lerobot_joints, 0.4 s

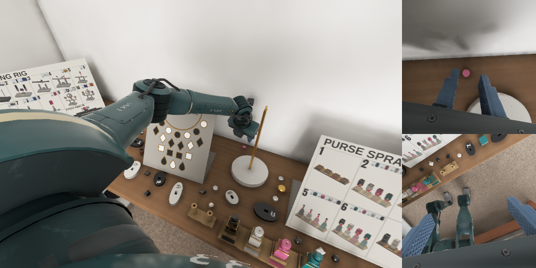R joints -21 137 35 115 -48 77 -137, 373 -242 413, 0 0 -100, 0 -100 0, 110. L joints 72 36 -96 58 -107 46 -150, 650 310 78, 42 0 -91, 0 -100 0, 30. Torso joints 446. Base. Head 42 42. Camera 91 56 621, 55 50 -67, 67 -74 0
{"right_j1.pos": -20.5, "right_j2.pos": 136.7, "right_j3.pos": 34.8, "right_j4.pos": 115.2, "right_j5.pos": -48.2, "right_j6.pos": 77.3, "right_j7.pos": -136.9, "right_grip.pos": 100, "left_j1.pos": 72.1, "left_j2.pos": 36.5, "left_j3.pos": -95.9, "left_j4.pos": 57.5, "left_j5.pos": -106.9, "left_j6.pos": 45.9, "left_j7.pos": -150.2, "left_grip.pos": 27, "t1.pos": 445.8, "forward.pos": 0.0, "left.pos": 0.0, "turn_left.pos": 0.0, "pan.pos": 42.0, "tilt.pos": 42.0}

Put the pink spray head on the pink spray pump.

{"right_j1.pos": -20.6, "right_j2.pos": 136.7, "right_j3.pos": 34.8, "right_j4.pos": 115.1, "right_j5.pos": -48.2, "right_j6.pos": 77.3, "right_j7.pos": -136.9, "right_grip.pos": 100, "left_j1.pos": 69.0, "left_j2.pos": 32.2, "left_j3.pos": -95.5, "left_j4.pos": 49.5, "left_j5.pos": -105.2, "left_j6.pos": 43.2, "left_j7.pos": -154.2, "left_grip.pos": 27, "t1.pos": 445.8, "forward.pos": 0.0, "left.pos": 0.1, "turn_left.pos": 0.0, "pan.pos": 41.9, "tilt.pos": 42.0}
